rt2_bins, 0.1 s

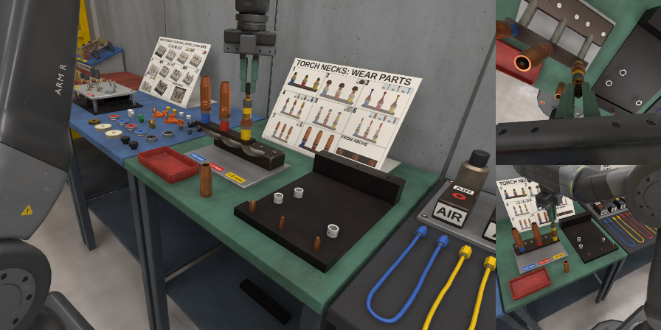R 632 79 238, 0 0 -100, 46 -89 0, 11. Base. Camera 56 -346 390, 73 52 -45, 60 -80 5

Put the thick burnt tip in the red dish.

0 127 130 135 128 128 128 255 128 128 128
